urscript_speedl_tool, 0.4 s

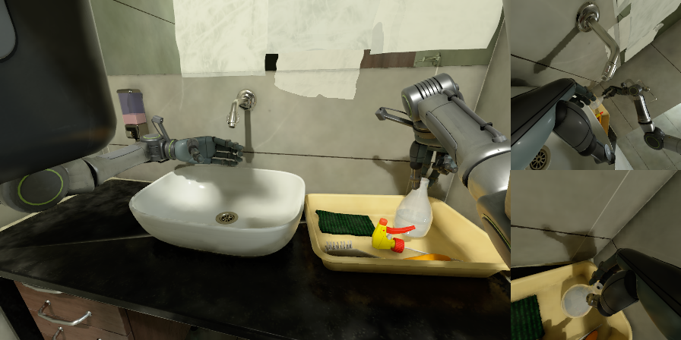R 429 255 548, 0 100 0, 86 0 51, 17, tips 19 39 147, 27 72 149, 6 75 148, -12 51 66, -26 50 60. L -101 188 613, 64 6 -77, -77 0 -64, 110, tips 18 8 148, 25 -120 149, 4 -120 149, -15 -120 144, -34 -120 124. Camera 415, -1 36 93, 100 2 0

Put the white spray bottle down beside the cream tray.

speedl(in_tool([0.001, 0.000, 0.009, 0.00, 0.00, 0.00]), a=5) # right
rq_move(250) # right
set_thumb([0.000, 0.000, 0.000]) # right
set_index([0.000, 0.000, 0.000]) # right
set_middle([0.000, 0.000, 0.000]) # right
set_ring([0.000, 0.000, 0.000]) # right
set_little([0.000, 0.000, 0.000]) # right
speedl(in_tool([0.000, 0.000, 0.000, 0.00, 0.00, 0.00]), a=5) # left
rq_move(9) # left
set_thumb([0.000, 0.000, 0.000]) # left
set_index([0.000, 0.000, 0.000]) # left
set_middle([0.000, 0.000, 0.000]) # left
set_ring([0.000, 0.000, 0.000]) # left
set_little([0.000, 0.000, 0.000]) # left
